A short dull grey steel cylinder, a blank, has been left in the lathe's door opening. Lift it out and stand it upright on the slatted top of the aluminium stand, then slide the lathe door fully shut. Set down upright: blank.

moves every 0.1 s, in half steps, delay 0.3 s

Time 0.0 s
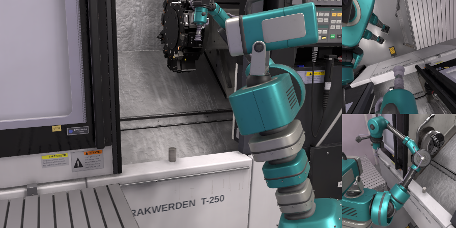C516 R519527541489597480405484474040e557522597

hold
R499506506500506500500
R499518515497514501500
R499528524495520502500
R499534529495526502500
R500538533494530504500
R499540535494532504500
R498542537492532503500
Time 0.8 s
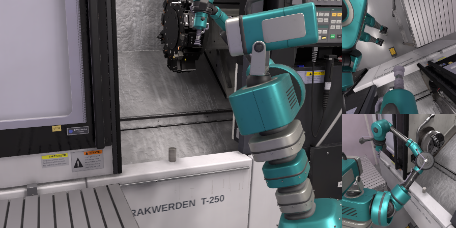C516 R519532544486597480402483486040e559525601

R498544537492532503500
R500544538494534504500
R500542538495534502500e542526523
R498542537492534503500
R498544537492534503500
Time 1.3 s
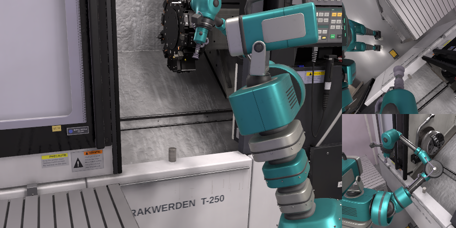C516 R519543554477595479404480518040e568534610

R499544539494534504500
R500542538494532504500
R500542538492532503500
R498542537492534503500
R498544537495534502500
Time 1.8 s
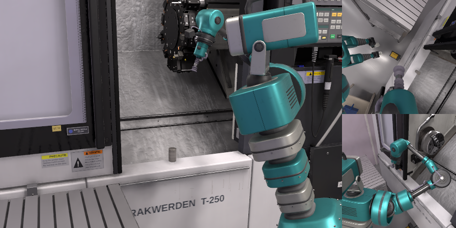C516 R518556565467593482415480549040e580542615

R498544537495534502500
R500542538494534504500
R500544538492534503500
R498544537492534503500
R498542537494532504500
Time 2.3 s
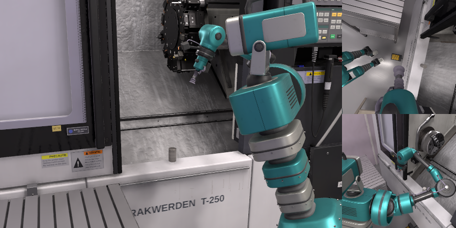C516 R518568575460591487436482575040e589551618

R500542538495532502500
R500544538494534504500
R498544537494534504500
R496542536492534503500
R494544535492534503500
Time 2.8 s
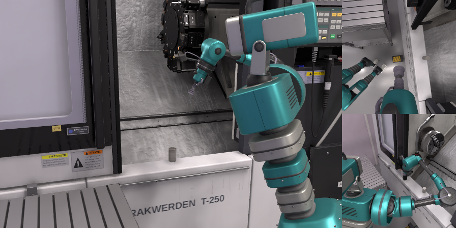C516 R518580586454589495464487592040e598558618

R493544537495534502500
R493544537495534502500
R492544536494534504500
R490544535494534504500
R491544533494532504500
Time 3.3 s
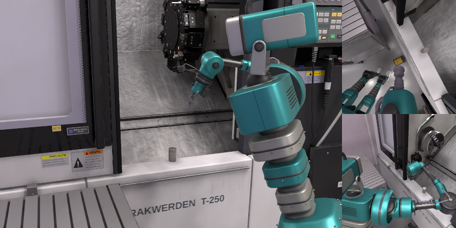C516 R516592596452588505497493600040e603563618

R491542533494532504500
R492542536494534504500
R492544536492534503500
R491544533492534503500e487498505
R491544533494534504500
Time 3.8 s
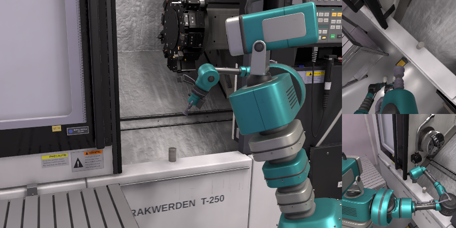C516 R513605606452587515529500596040e603566618

R492542536494534504500
R492544536495534502500
R492544536495534502500
R491544533494532504500
R491544533494532504500
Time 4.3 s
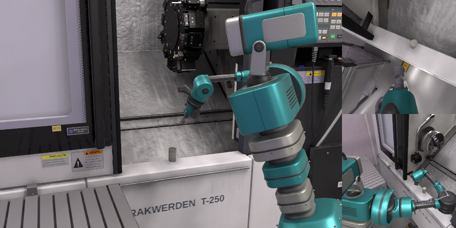C516 R511617616456587524558508581040e599566618

R491544533492534503500
R492544536492534503500
R492540534495532502500
R492536530496528503500e472500502
R492532525496524503500
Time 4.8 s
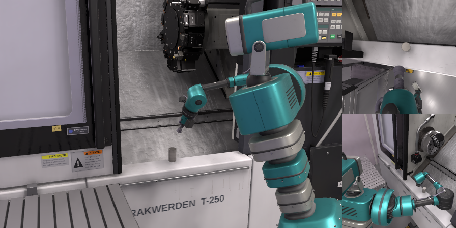C516 R508630625463588531581514557040e592568620

R494526522496520503500
R497518512497514501500
hold
R500500500
hold
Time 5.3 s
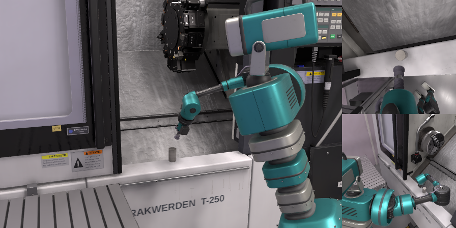C516 R506638632468588535591518537040e585570620

hold
R497512507490500493500
R491524514483500485460
R487528518478500481500
R487530518476500480500
R488530516478500481500
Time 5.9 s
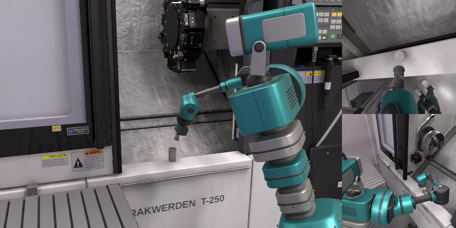C516 R506641634473591531593516534040e583570620

R490530515482500482500
R493528510486500489500
R495526506492500494500
R498524504497500496500
R500522500
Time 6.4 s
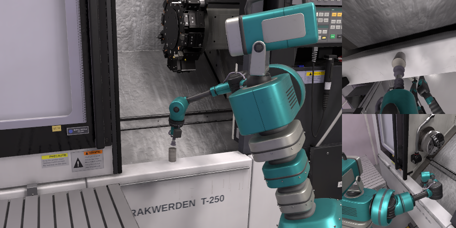C516 R502649639490599512595506532000e571576618

R500514500
R500506500
R503490499
R504474495503500504500
R505456489507500508500
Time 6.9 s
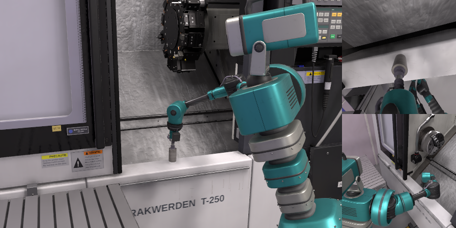C516 R502653639492599509595505532000e567579617

R510448480511500510500
R511452477514500511500
R510460478514500513500
R507476486507500508500
hold
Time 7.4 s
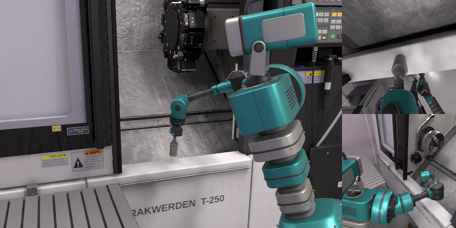C516 R504645636486598516594508532000e573574619

hold
hold
R500496500
R493494488501498503500
R481490466502496505500e489490499
R470484448501494507500e483488498
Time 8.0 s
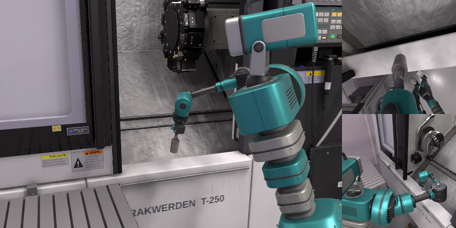C516 R505641634482596520594511533000e578571620

R464482436501492507500e477490498
R460480427500492509500e469492496
R456478421502492510500e465492494
R454476420502492510500e460492492
R455480418499490511500e456492490
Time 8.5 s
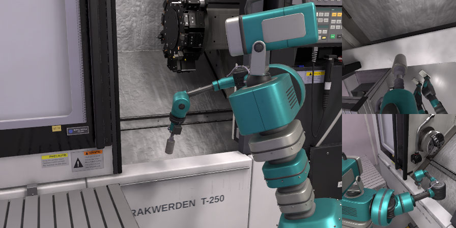C516 R499638623477595520592515537000e575569619

R455480418499490511500e451492487
R456480416502490510500e448494484
R455480414500488509500e445494480
R452484410499484506500e441494476
R452486410497482505500e438498472
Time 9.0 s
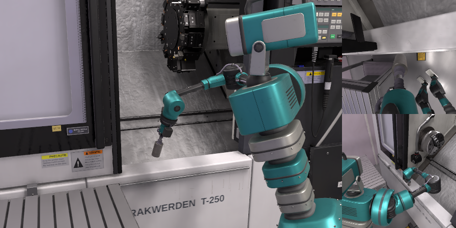C516 R487634603467593519587522544000e563567617

R451486409497482505500e436498467
R453488408498482504500e435500460
R451488408499480502500e435500455
R451492408498480499500e437504452
R454496407498480495500e435508442
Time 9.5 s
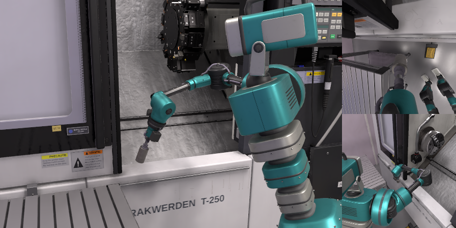C516 R473629576458590512578528556000e546566610

R452496406498480490500e433508432
R452502406499478484500e432514420
R455506409501478480500
R455504414502480481500
R459512425502482481500
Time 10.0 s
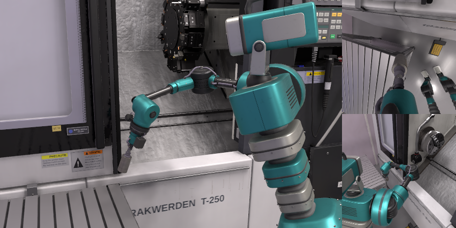C516 R459628550461592503567526570000e527568594

R462514441502484483500
R472520462501486485500
R481526480502490487500
R486526491502494492500
R493524497502496496500
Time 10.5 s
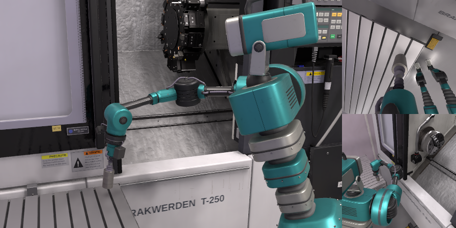C516 R447631528480598498556513582000e513574568

R497518501501498498530
hold
R501510503
hold
hold
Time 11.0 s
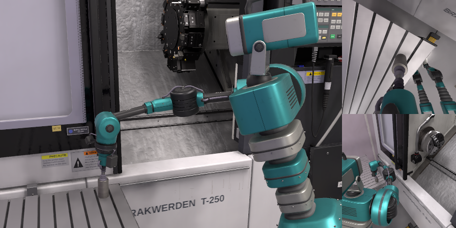C516 R443637525488599498552508585000e510579556

hold
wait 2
R504484506504500502500
R506468510507500503500
R506460516512500508500
R505458522517498511500
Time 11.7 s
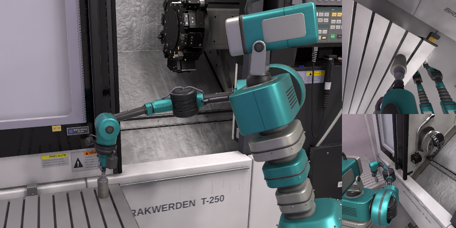C516 R443638525488599498552508585040e511580556

R500460531523496513500
R495462538526496515500
R492464540529496518500
R487468545531496519500
R483470545532496517500
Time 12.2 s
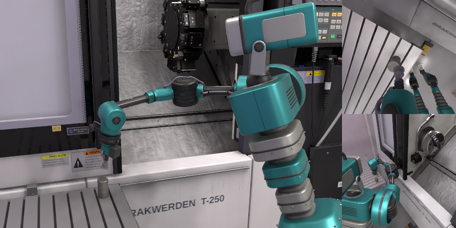C516 R444628530479597511550500587040e511571563

R480472546530496517500
R480474546529496518500
R482472547531498519500
R482472547531496519500
R480472546531496519500
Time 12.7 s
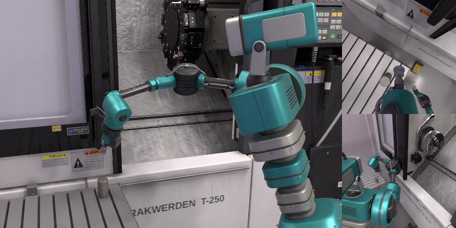C516 R441619543463585536548484586040e512561566

R480472546531496519500
R480474546531496519500
R482474547531496519500
R482472547531496519500
R480472546531498519500
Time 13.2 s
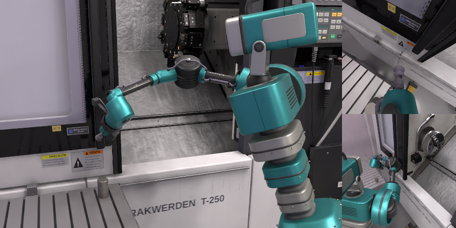C516 R435611556447563557549468581040e513555566

R480476546530498517500
R476480549526496515500
R471486550521496512500
R467498551514498509500
R462506551508500506500
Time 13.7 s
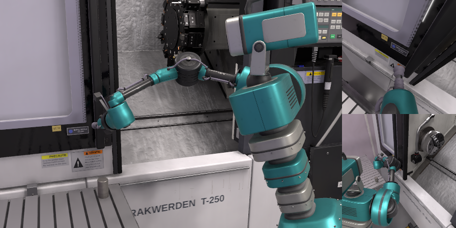C516 R430604569436534569553455572040e513553565

R464510547
R472510540
R483508530
R497506521
R510504516
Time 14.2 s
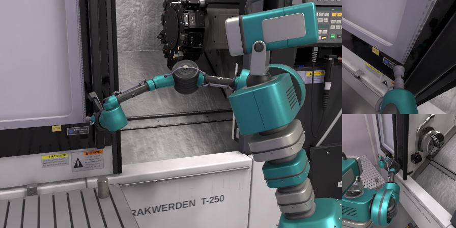C516 R420604583433521571556451567040e512561564

R523500513498502499500
R537500516496506498500e510468525
R557500525495510497500
R579500534493514497500
R594498539491516496500
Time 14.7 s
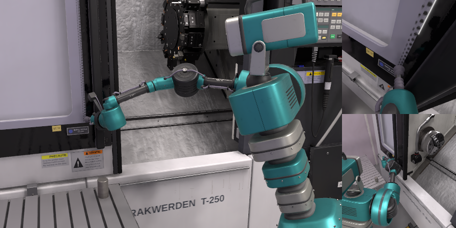C516 R419605588433521571556451567040e512562566

R604498542491516496500
R605496540489518495500e547458572
R605494540487518494500e550466571
R603494539487518494500
R603494539487520494500
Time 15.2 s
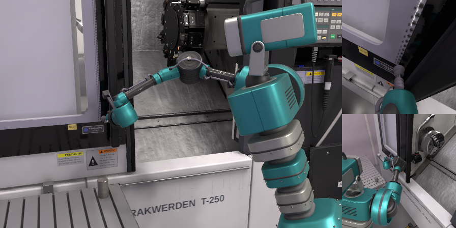C516 R437606594445529579563453561040e518552576

R605496540487520494500e559484566
R605496540489518495500e563490568
R607496541489516495500
R607496541491510496500
R608498539493506497500e589498565
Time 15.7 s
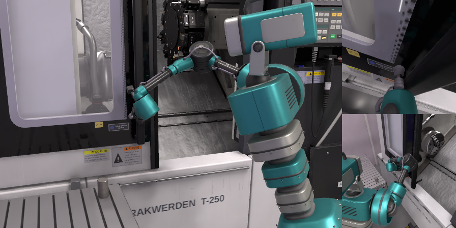C516 R463605603463540584572455553040e530545592

R607498541
R605498540496500500500
R604498537e605506549
R601498535496498498500e614526549
R594498535495498497500e620538542
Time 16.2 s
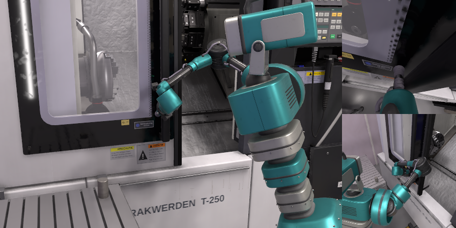C516 R489605612473546585575455549040e549544606

R587498531e620538532
R580498528e618546522
R574500527e616558514
R572500526497500501500e615560502
R572500526e618560490
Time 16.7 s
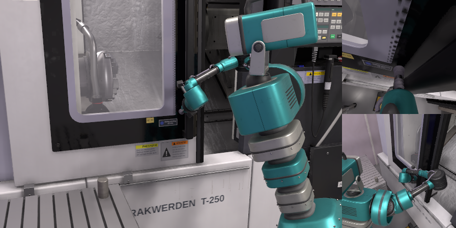C516 R513605620473548583574456550040e577550617

R574500527e620568478
R575500528e621572465
R575500528e618574453
R575500528e614574439
R574500527e603568430
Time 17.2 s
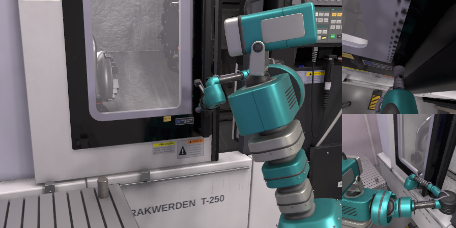C516 R529605625473549583575456550040e605565617

R570500525497498501500e591558426
R566502525e573546427
R560502522e564534431
R552500521e549526439
R545500517
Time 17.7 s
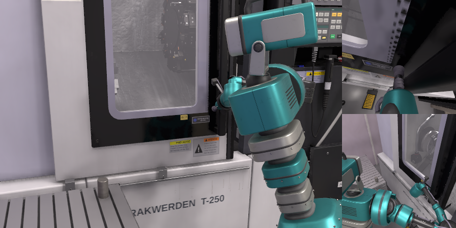C516 R548605631473549583574456550040e631581603

R537500516
R533500514
R530500512
R527500513
R520500510
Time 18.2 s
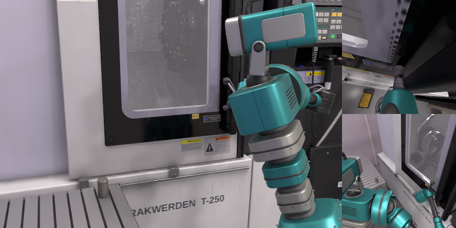C516 R559605635473549583574456551040e643587589

hold
hold
R497498496494500499500
R482494487488500497500
R467490475482498496500e467490544
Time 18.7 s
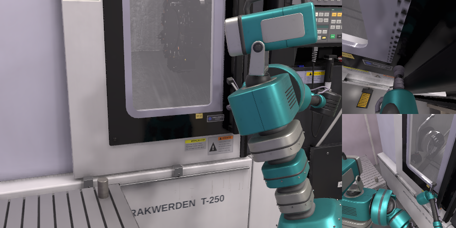C516 R563605636473549583574456551040e645587585

R461484470478498494500
R463480466473498491500
R465476463469500491500
R458468458470500492500
R456464454472500493500
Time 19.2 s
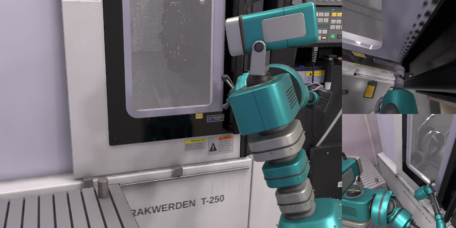C516 R557602631475560576573460556040e639584595

R455460451473502496500
R456460452475502497500
R462466459479502498500
R469472467483500498500
R485484481
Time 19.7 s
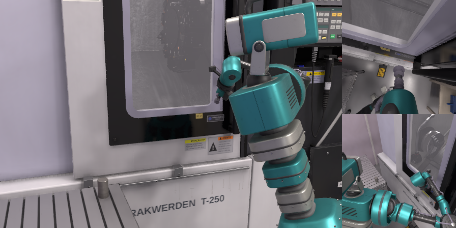C516 R546593619480580557571472565040e622572610

hold
R500500500
hold
hold
hold
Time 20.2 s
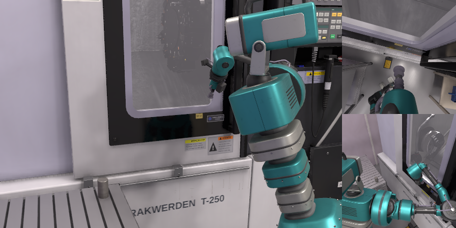C516 R539587612481586547571479568040e612565615

hold
hold
hold
hold
hold
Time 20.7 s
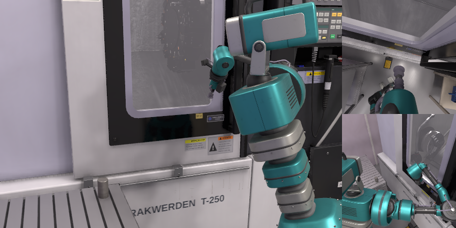C516 R539587612481586547571479568040e612565615

hold
hold
hold
hold
hold
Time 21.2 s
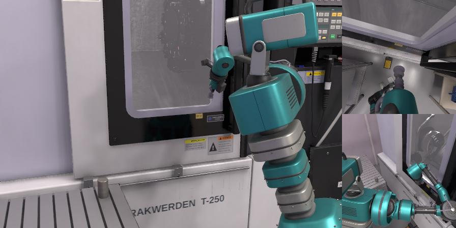C516 R539587612481586547571479568040e612565615

done
